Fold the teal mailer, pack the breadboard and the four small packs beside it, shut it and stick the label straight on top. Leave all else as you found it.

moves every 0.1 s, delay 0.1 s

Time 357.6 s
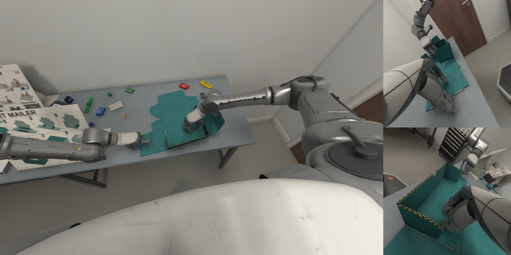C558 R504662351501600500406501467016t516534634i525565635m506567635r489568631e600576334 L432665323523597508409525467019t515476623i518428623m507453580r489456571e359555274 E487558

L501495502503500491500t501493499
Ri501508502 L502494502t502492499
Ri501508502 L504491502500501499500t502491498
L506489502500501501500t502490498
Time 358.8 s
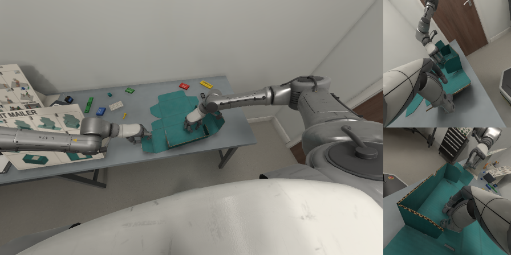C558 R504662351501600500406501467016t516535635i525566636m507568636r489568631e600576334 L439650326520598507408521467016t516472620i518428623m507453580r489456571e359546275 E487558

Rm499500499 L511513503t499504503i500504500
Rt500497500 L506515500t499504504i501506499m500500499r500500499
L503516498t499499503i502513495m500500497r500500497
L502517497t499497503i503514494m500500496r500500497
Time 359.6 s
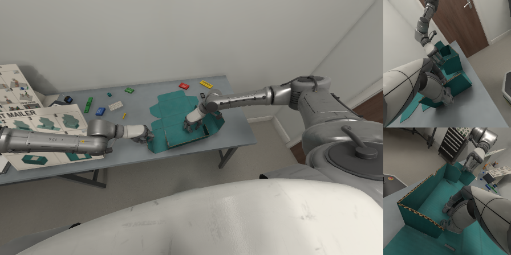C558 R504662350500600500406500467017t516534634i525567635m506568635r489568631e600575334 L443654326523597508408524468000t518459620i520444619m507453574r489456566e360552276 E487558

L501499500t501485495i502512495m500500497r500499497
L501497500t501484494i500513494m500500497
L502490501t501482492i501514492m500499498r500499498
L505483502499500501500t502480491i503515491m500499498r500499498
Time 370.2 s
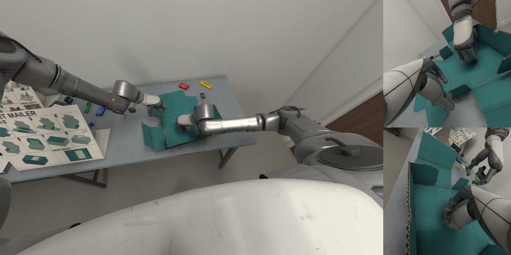C558 R489663346500600500407500536000t518545633i524557634m506561634r489563631e597599321 L451648367500600500409500458015t516471622i518427624m507453580r489457571e396532311 E487558

Rt499498501m500502501 L498514500
hold
hold
Ri500503501
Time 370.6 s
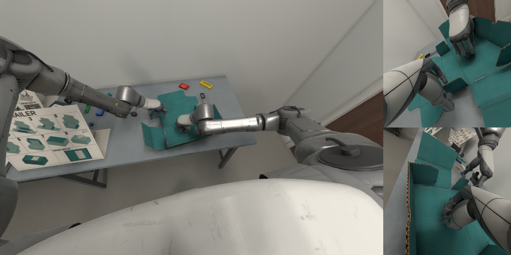C558 R489663346500600499407500536000t518544633i524558634m506561634r489563631e597599321 L450655367500600500409500458015t516471622i518427624m507453580r489457571e397537312 E487558

Lt500497500i500503500
Lt501496500i501505500
Lt500499500i500501500
Lt500496499i500505498m500500499r500500499
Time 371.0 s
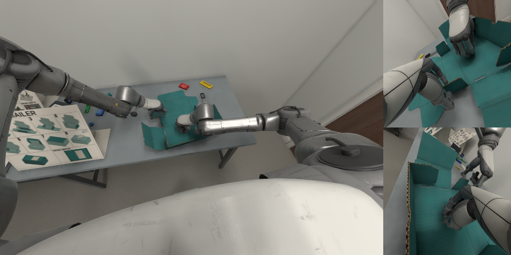C558 R489663346500600500407500535000t518544633i524558634m506561634r489563631e597599321 L450655367500600500409500458010t517469622i518431624m507453580r489457571e396537312 E487558

Lt500499500i500501500m499500500r500500501
Lt500499500i500502500r500500501
Lt500495499i501505498m500500498r500500498
Lt500501500i500500501m500500501r500500499
Lt500495499i501505499m500499500r500500499
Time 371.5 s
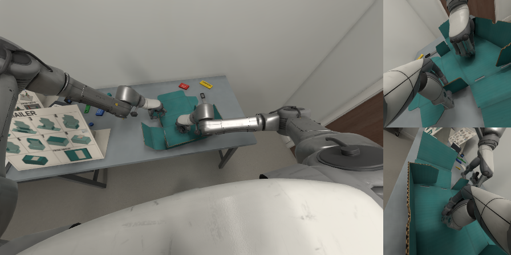C558 R489663346500600500407500535000t518544633i524558634m506561634r489563631e597599321 L450655367500600500409500458006t517466621i519434623m506453579r489457571e396537312 E487558

Lt500501501i500499501m500500502r500500501
Lt500497501i500502500m500500501r500500501
Lt500498500i500503499
Lt501489496i502512495m500500497r500499497
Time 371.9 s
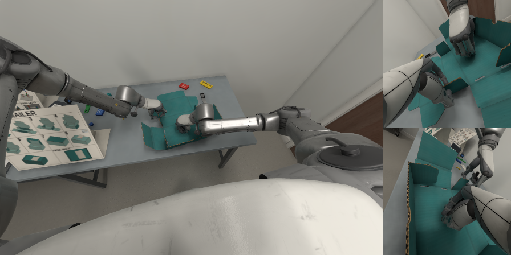C558 R489663346500600500407500535000t518544633i524558634m506561634r489563631e597599321 L450654367500600500409500458003t517464622i519435623m507453580r489457571e396537312 E487558

Lt500499501i500500501m500499500r500500501
Lt500497500i500501500m500499500r500500501
Lt500490497i501508496m500500498r500500498
Lt502479491i504520489m500500496
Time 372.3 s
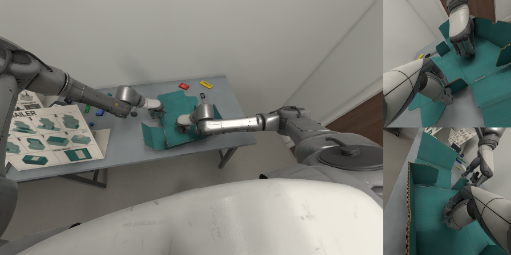C558 R489663346500600500407500535000t518544633i524558634m506561634r489563631e597599321 L450654367500600500409500458000t518458621i520440622m507453579r489456571e396537312 E487558

Lt502481491r500500497
L500499499t502480491i504519489m500500497r500500497
L501496496t502480491m500500497r500500497
L502494493t502480490m500500497r500500497
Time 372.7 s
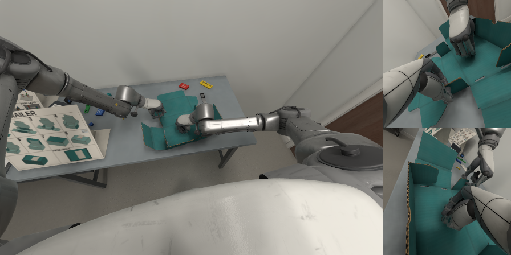C558 R489663346500600500406500535000t518544633i524558634m506561634r489563631e597599321 L451654367500600500409501458000t519456621i520442622m507453574r489456566e396537312 E487558

L502494490t502481490m500500497r500499497
L504494487t501481490i504520487m500500497r500499497
L506494483t501481490m500500497
L507496480t501481490m500499497r500499498
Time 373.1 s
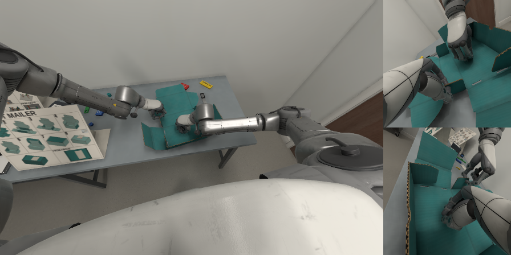C558 R489663346500600499406500535000t518544633i524558634m506561634r489563631e597599320 L452651363500600501409501458000t519455621i520442622m507453570r489455562e393536309 E487558

L508498478t502481490
L508501477t502481490r500499499
L508504477t502481490r500499499
L507507478t502481490
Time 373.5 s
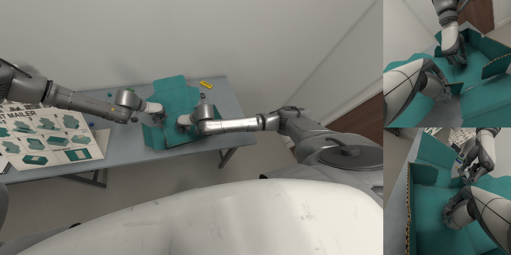C558 R489663346500600500407500535000t518544633i524558634m506562634r489563631e597599321 L456650355500600501409501458000t519455621i520442622m507452568r489454561e385539305 E487558

L507510478t502481491
L506512480t502481491
L505514482t502481491
L504514485t502481491
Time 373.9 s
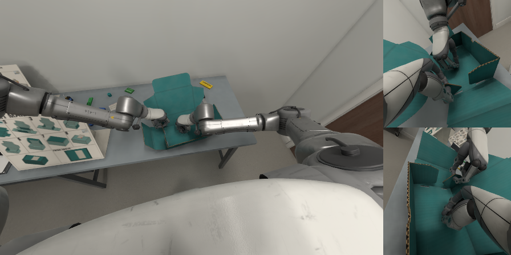C558 R489663346500600500407500536000t518544633i524558634m506562634r489563631e597599321 L459652347500600501409501458000t519456621i520442622m507452568r489454560e380546301 E487558

L503513488t502481491
L502512491t502481491
L501511495t502481491
L500509498t502481491
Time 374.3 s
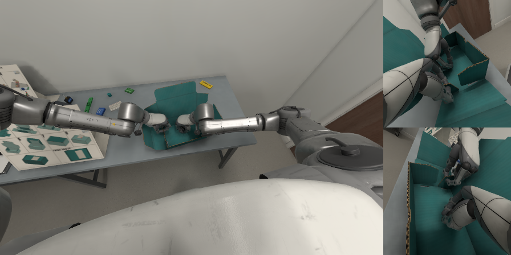C558 R489663346500600500407500535000t518544633i524558634m506562634r489563631e597599321 L460656343500600501409501458000t519456621i520442622m507452568r489454560e377553298 E487558

Lt502481491
Lt502481491
Lt502481491
Lt502481491
R504503498500501500500 Lt502481491
R510483497501502500500t499496501i501504501r500501500 Lt502481491
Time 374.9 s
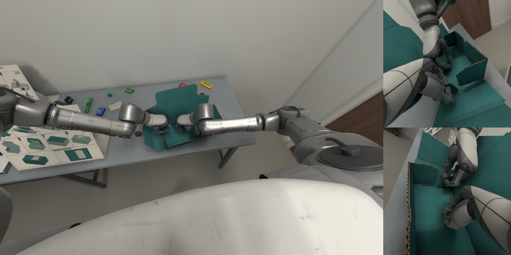C558 R489663347500600500407500536000t518545633i524559634m506562634r489563631e597599321 L460657343501600501409501458000t519456621i520442622m507452568r489454560e377554298 E487558

R521465495502505502500t498492502i501506501m500503501r500503500e526483496 Lt502481492
R533457492503507503500t498489501i500508501m500506501r500507500e538479488 Lt502481492
R543460490504508503500t499495500i500503500m500502500r500502500 Lt502481492
R546464492504509504500t499495500i500504500m500503500r500504500 Lt502481491
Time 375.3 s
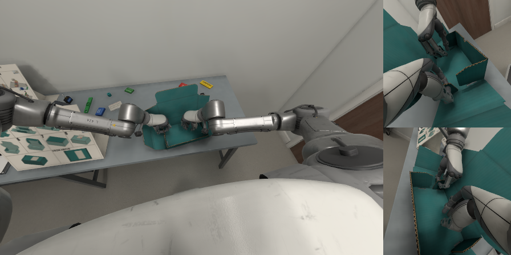C558 R500649343497600503410496543016t516535634i525567636m506567636r489568631e608594317 L461657342501600501409501458000t519456621i520442622m507452568r489454560e377554296 E487558

R547471495504510504500t500499500i500501500m500501500r500501500 Lt502481491
R549479498504510504500t499496500i500504500m500504500r500504500 Lt502481491
R551486501504511504500t500498500i500502500m500502500r500502500 Lt502481491
R552490504505513504500t499495500i500505500m500505500r500505500 Lt502481491
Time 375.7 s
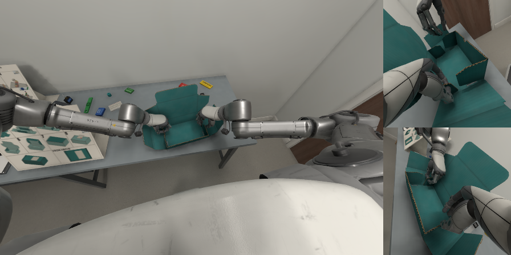C558 R519638343491599510418487555022t515532634i525570635m506570636r489571631e627586303 L460657342501600501409501458000t519456621i520442622m507452568r489454560e377554297 E487558

R549492506506515505500t500498500i500502500m500502500r500502500 Lt502481491
R544494507507516506500t499496500i500504500m500504500r500504500 Lt502481491
R538496507508517506500t499494500i500506500m500506500r500506500e516506454 Lt502481491
R532497506508518506500t498491500i500509500m500509500r500509500 Lt502481491
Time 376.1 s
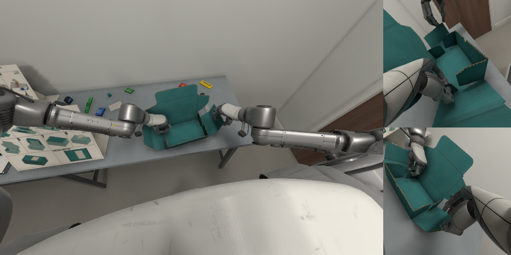C558 R538635346486597521433475570030t515528634i525574635m506574636r489575631e641580284 L460657342501600501409501458000t519456621i520442622m507452568r489454560e377554297 E487558

R526500503508518507500t498489500i500511500m500511500r500510500 Lt502481491
R523503500508518507500t498489500i500510500m500510500r500510500 Lt502481491
R521505496508518506500 Lt502481491
R520505494508518506500i500503500 Lt502481491
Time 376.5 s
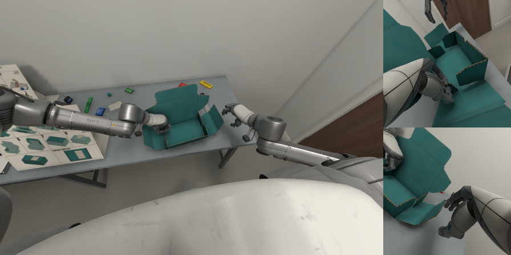C558 R549634348483592535456461581057t513514634i525587636m506587636r488588631e642589264 L460657342501600501409501458000t519456621i520442622m507452568r489454560e377554297 E487558

R516505494506514505500 Lt502481491
R508503496504508502500 Lt502481491
R501501499 Lt502481491
Lt502481491
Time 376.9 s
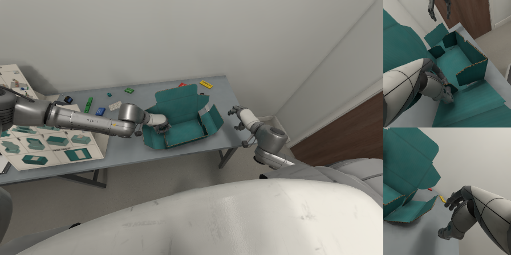C558 R554636347484588544472453584060t512512634i525589636m506589636r488589631e636601247 L460657343501600501409501458000t519456621i520442622m507452568r489454560e377554297 E487558

Lt502481491
Lt502481491
R499503499 Lt502481491
R496517498501500500500 Lt502481491
R491531495502500501500e479524483 Lt502481491
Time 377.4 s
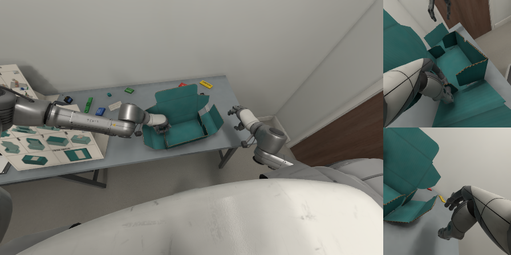C558 R554636347484588545472453584060t512512634i525589636m506589636r488589631e635602246 L460657343500600501409501458000t519456621i520442622m507452568r489454560e377554297 E487558

R483527492503501501500 Lt502481491
R476515489503502501500 Lt502481491
R470504487503503501500 Lt502481491
R466497486503503501500 Lt502481492
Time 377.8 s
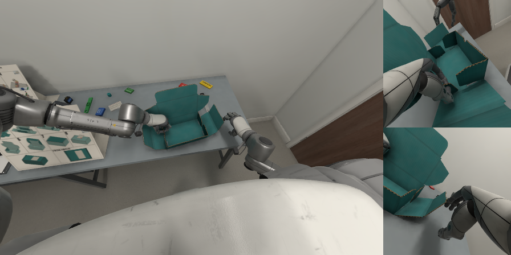C558 R548646344484586548474449582060t512512634i525589636m506589636r488589631e625613239 L460657343500600501409501458000t519456621i520442622m507452568r489454560e377554297 E487558

R464495487503503501500e470524496 Lt502481492
R464496487502503501500 Lt502481492
R465497488501504500500 Lt502481492
R465499489500504500500 Lt502481492
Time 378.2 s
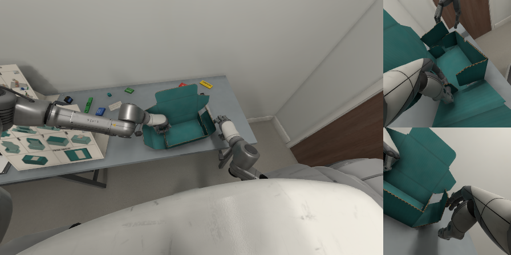C558 R534645339485584552479446581060t512512634i524589635m506589636r488589631e612624235 L460657343501600501409501458000t519456621i520442622m507452568r489454560e377554297 E487558

R467501492 Lt502481492
R471502497i501500500e476513508 Lt502481492
R478502505e484510516 Lt502481492i504520487
R484502510499498500500 Lt502481492
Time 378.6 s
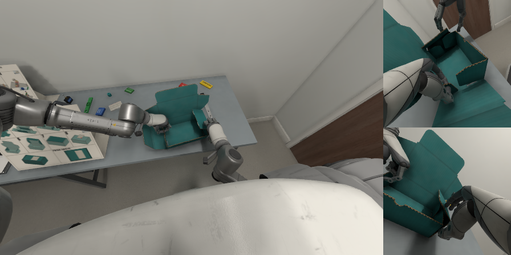C558 R520645336488584553482445582061t512512634i524589635m506589636r488589631e598632235 L460657343501600501409501458000t519456621i520442622m507452568r489454560e378554297 E487558

R484503509498494499500 Lt502481491
R483503505496490499500 Lt502481491
R484504501494487498500m500499500r500499500 Lt502481491
R486504499492486498500t500505499i500497500m500498499r500496500 Lt502481491
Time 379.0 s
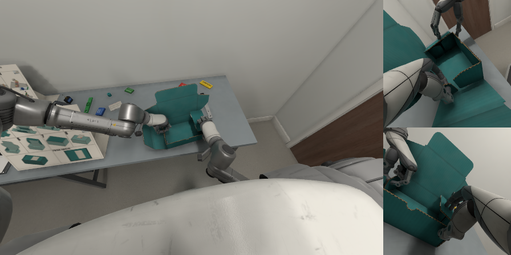C558 R513646339485585550475448582062t512511634i525590635m506589636r488589631e596633243 L460657343501600501409501458000t519456621i520442622m507452568r489454560e378554297 E487558

R492502499494490498500t500508499i499496500m500497499r500494500 Lt502481491
R497500499t500508500i499496500m500496500 Lt502481491
Rt500506500i500497500m500496500r500496500 Lt502481491
Rt500503500i500498500r500496500 Lt502481492
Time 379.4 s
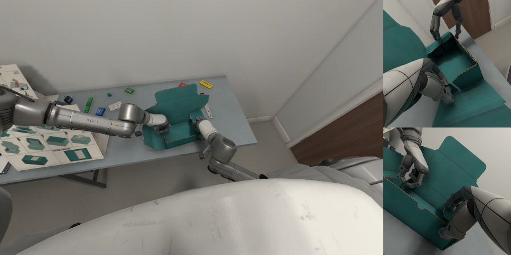C558 R509647338481589541463455581055t513516634i524586635m506588635r489584631e601631252 L460657342501600500409501458000t519456621i520442622m507452568r489454560e377554297 E487558

Rm500496500r500496500 Lt502481491
Ri500499500 Lt502481491
R497502500498498499500t500501500 Lt502481491
R490505500494493497500 Lt502481492
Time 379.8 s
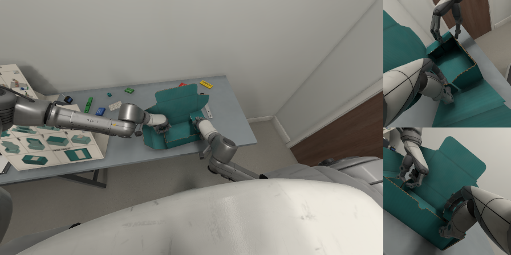C558 R509647338481589541463455581052t513517634i524584635m506586635r489580631e601631252 L460657342501600501409501458000t519456621i520442622m507452568r489454560e378554297 E487558

R489508500490488495500t499500500 Lt501481491
R497510502488487494500i500501500 Lt501481491
R505510504488486493500 Lt501481491
R509508505488486492500 Lt501481492
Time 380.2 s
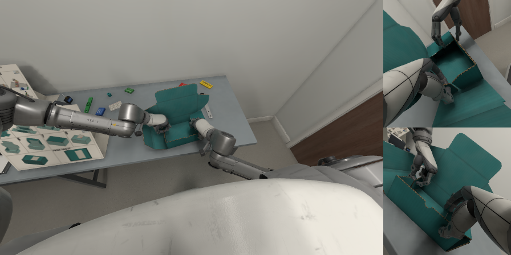C558 R506650338482594527449467579051t513516634i525584635m506583635r489579631e605628266 L460657343501600501409501458000t519457621i520442622m507452568r489454560e378554297 E487558

R512509505488485491500r500501501e526466549 Lt501481492
R514509503490484492500t500499500i500502500m500502500r499504502e526462544 Lt501481492
R516508501491483493500m500504500r499505502 Lt501481492
R516507501491483493500t499496500i500505500m500505500r499508501 Lt501481492
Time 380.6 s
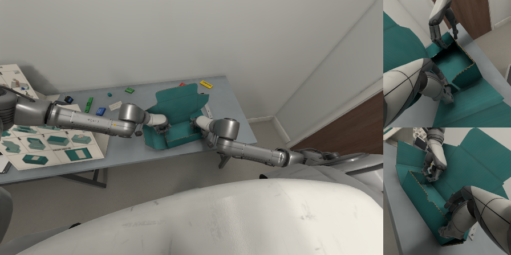C558 R510651339489598513429483568053t513516634i525585635m506585635r491582629e615615285 L461657343501600501409501458000t519456621i520442622m507452568r489454560e378554298 E487558

R515507503492483493500r498507502 Lt501481492
R513508506493483494500m500499500r498505502 Lt501481492
R511508509494482495500i501500500m500496500 Lt501481491
R511509511495482495500m500494500r497503503 Lt501481492
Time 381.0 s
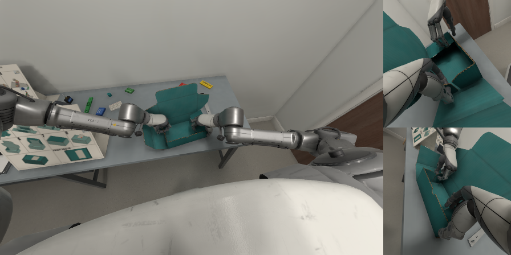C558 R514650339494600505412492547064t512512634i525590635m507595635r492589629e622598299 L460657343501600501409501458000t519456621i520442622m507452568r489454560e378554298 E487558

R510509513496482495500t500502500i500498500m499496500r497499502 Lt501481492
R507509513496482495500m499495500r498495501 Lt501481492
R504509514496481495500t501504500i500496500r499495500 Lt501481492
R502509515497480496500i500497500 Lt501481492
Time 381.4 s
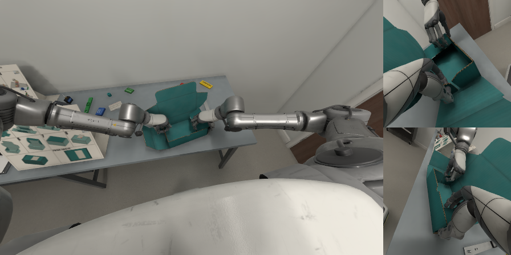C558 R516650344497600502402496521062t512513634i525588635m506595635r488594631e623584311 L461657343501600501409501458000t519456621i520442622m507452568r489454560e378554298 E487558

R500510517497481498500i500495500m500492501r501492500 Lt501481491
R498512520497482502500t501504500i500495500m501500501r501489500 Lt501481491
R496514523496483504500t501507500i500493500r501488500 Lt501481491
R494514523496484505500t502510500r500487501 Lt501481491
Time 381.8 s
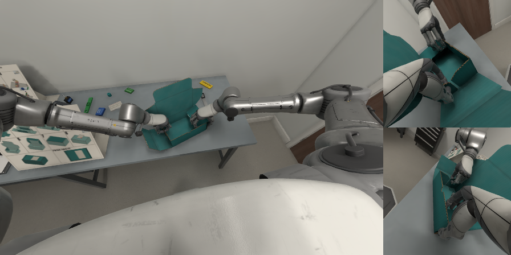C558 R516651351495600500400495494058t513514634i525583636m506593635r489592631e618573322 L461657343500600501409501458000t519456621i520442622m507452568r489454560e378554298 E487558

R493508519497487505500t502510500i500501500r500501500 Lt501481491
Rt500505499i499497499m500496500r500499500 Lt501481491
R498501502499498501500t500505499i500495499m500495500r500499500 Lt501481491
R498500499t500504499r500499500 Lt501481491
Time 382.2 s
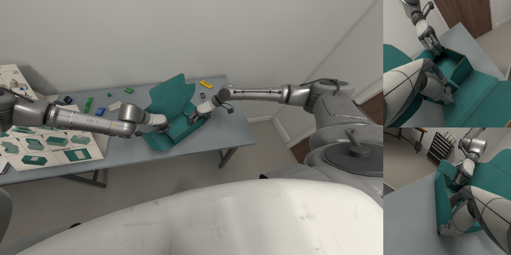C558 R514655357488599495404487477049t514521634i525579635m507593635r489589631e611574326 L460657342500600501409501458000t519457621i519441622m507452568r489453560e377554296 E487558

Ri500495500m500497500r500499500 Lt501481491
Rt500506500 Lt501481491
Ri500498500 Lt501481491
R500501500t500507499m500498499 Lt501481491
R501501501t500507499 Lt501481491
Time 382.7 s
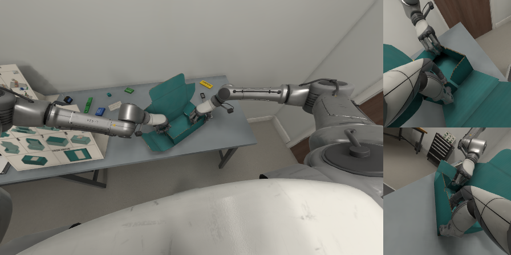C558 R513655357488599495404487477046t514521634i525577635m507588635r489588631e611574326 L460657342500600501409500458000t519457621i519442622m507452568r489453560e377554296 E487558

R502501501t500505499i500499499m500498500r500498500 Lt501481491
R503501501t500501500i500501500m500497501r499496500 Lt501481491
R503501501501499501500t499494500i500506500m500499501r499497500 Lt501481491
R504500502t499496500i500503500m500496500r500494500 Lt501481491
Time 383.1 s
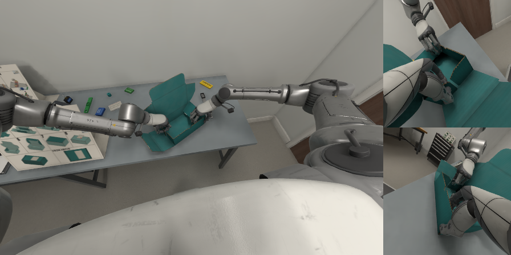C558 R514655358488599495404487477044t514523634i525579635m507587635r489589632e611574326 L460657342500600501409500458000t519457621i519442622m507452568r489453560e377554296 E487558

R504500502t499492500i500506500m500499499r500497500 Lt501481491
R504500502500500501500t499495500i501503500m500497499r500495499 Lt501481491
R505501502t499492500i501506500m499501499r500498499 Lt501481491i505521486
R505501503t500498500i500502500m499500500r499497499 Lt501481491
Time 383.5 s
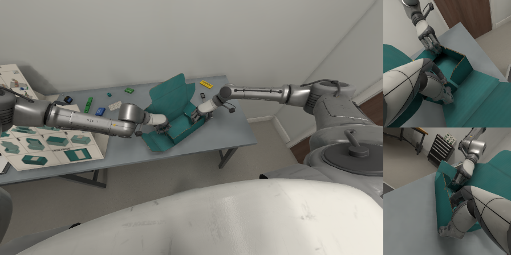C558 R515655359486599495404485476054t513516634i525586635m507587635r489589632e612575325 L460657342500600501409500458000t519457621i519441622m507452568r489453560e377554296 E487558

R505500503t500497500i500504500m499503500r499500499 Lt501481491
R504500502500500500500t499495500i500507500m500506500r499503500 Lt501481491
R503500501t499492500i500511500m500510500r499506500 Lt501481491
R501500501t500499500i500504500m500503500r499500500 Lt501481491
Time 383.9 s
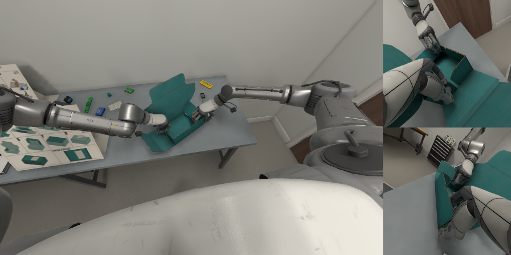C558 R517655360485599495404485475064t512511634i525592635m506591635r489593631e612575325 L460657342500600501409500458000t519457621i519442622m507452568r489453560e377554296 E487558

R498501507500496501500t500499500m500501500r499502500 Lt501481491
R495502514499488502500t500498500m501500500r500503500 Lt501481491
R492501520499484503500t499494500i500503500m500504500r500507500 Lt501481491
R490501522499483503500t500498500i500499500m500501500r500502501 Lt501481491
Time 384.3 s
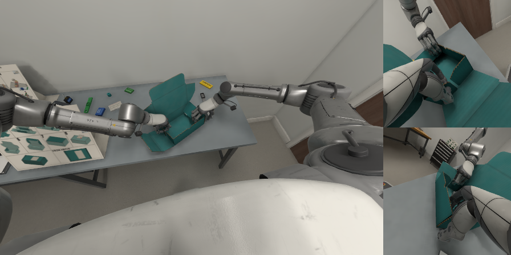C558 R517656363484598493407483468073t512507634i525597635m507596635r489598631e609577327 L460657342500600501409500458000t519457621i520442622m507452568r489453560e377554296 E487558

R488500523499483502500t500497500i500502500m499502500r500502500e456507522 Lt501480491
R486499523500483500500i500501500r500499500e450502524 Lt501481491
R484498523501486498500m499501500r500499500 Lt501481491
R483498521502490497500 Lt501481491
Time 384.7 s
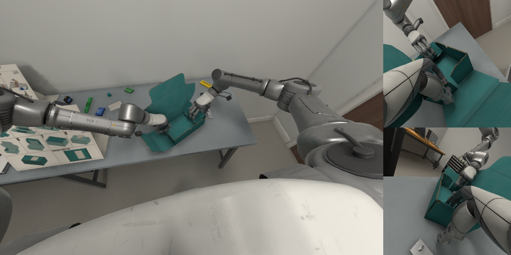C558 R512656372482598488419479446080t511503634i525599636m507601635r489601631e592580334 L460657342500600501409500458000t519457621i520442622m507452568r489453560e377554296 E487558

R487499514502494497500m500499500 Lt501480491
R494499506 Lt501481491
Rm500498500 Lt501481491
Lt501481491
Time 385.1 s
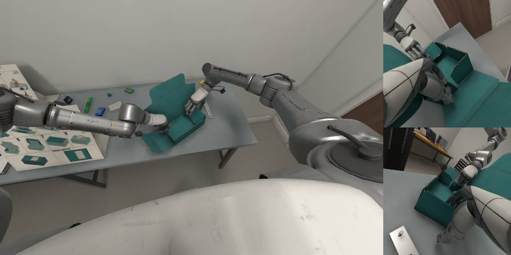C558 R507656378487598488424482437082t511503634i525600635m506601635r489600631e580580339 L461657342500600501409500458000t519457621i520442622m507452568r489454560e378554296 E487558

Ri499499500m500499500r500499500 Lt501481491
R499499499t501504500r500496500 Lt501481491
R498499498501501499500t500506500i500496500m500498500r500495500 Lt501481491
R497499497t500507500i500495500 Lt501481491
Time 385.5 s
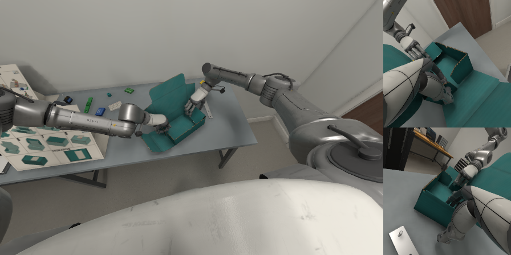C558 R507656378487598488424482438079t511505634i525600635m507601635r489598631e580580339 L460657342500600501409500458000t519457621i520442622m507452568r489454560e377554296 E487558

R497499497500501499500t500506500i500494500m500496500r500499500 Lt501481491
R497499498500502499500t500506500i500494500m500495500r500499500 Lt501481491
R497499498t500505500i500494500m500495500r500499500 Lt501481491
R497500497501501499500t500505500i499494500m500495500 Lt501481491
